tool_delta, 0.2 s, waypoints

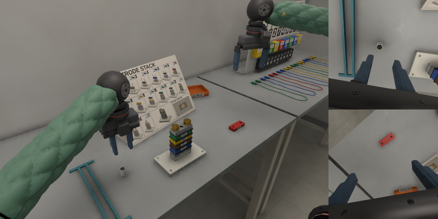R 338 280 815, 0 100 0, -96 0 -26, 110. L -138 436 507, 0 100 0, 84 0 54, 40. Camera 561, -1 51 86, 100 2 0

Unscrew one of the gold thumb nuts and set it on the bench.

R500500500500500500500 L494530456500500519500
